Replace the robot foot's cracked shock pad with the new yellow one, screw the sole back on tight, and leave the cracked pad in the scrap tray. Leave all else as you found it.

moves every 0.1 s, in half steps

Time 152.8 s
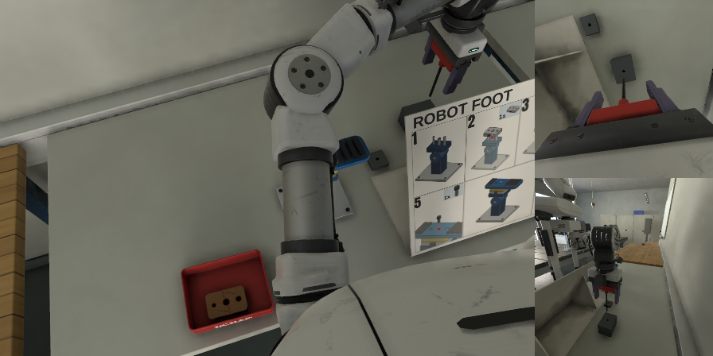C560 R576658396501600500474500597076e504600341

R514534501
R506530501
R502530498
R502534500
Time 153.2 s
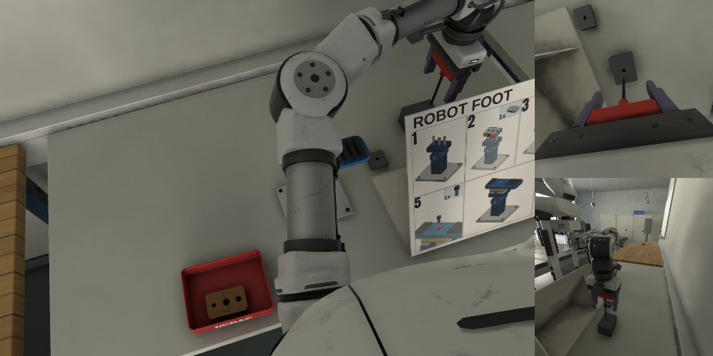C560 R578665396500600500474500597076e505604342

R500542500
R500544500e498516504
R500536500e500510502
R500528500
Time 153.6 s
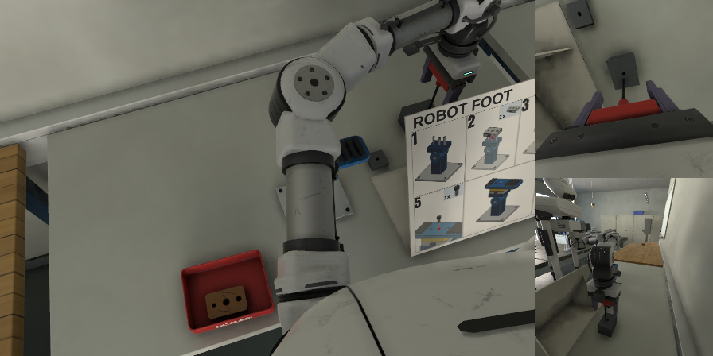C560 R578671396501600501474500597076e505607343

R500530502
hold
hold
hold
R498514500
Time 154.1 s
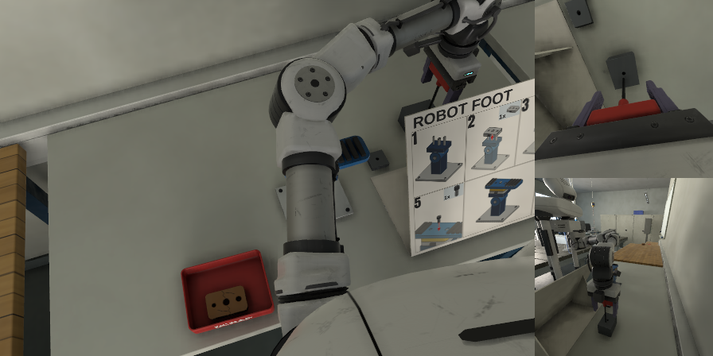C560 R578671396501600501474499597076e505607343

R498498500
R498480500
R498460500
R500450500
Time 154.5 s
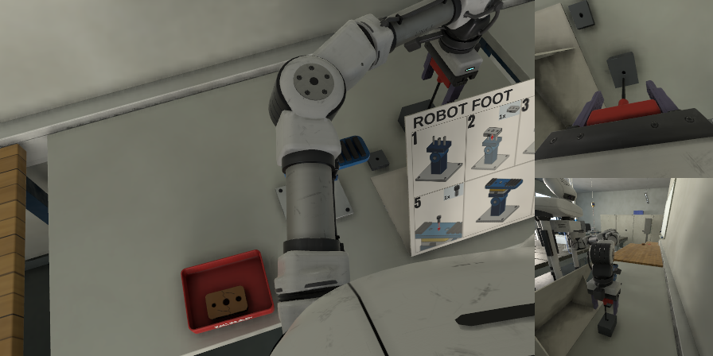C560 R578668396501600500474500597076e505605343

R500452500e503474492
R500460500e503476492
R500466500e505482494
R500480500
